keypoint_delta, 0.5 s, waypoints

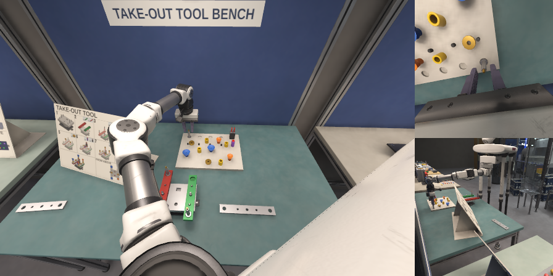R -102 561 640, 0 100 1, -100 0 3, 29. Base. Camera 628, 0 70 72, 100 0 0

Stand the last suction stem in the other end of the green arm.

R500524499472500502529500500 B500500500
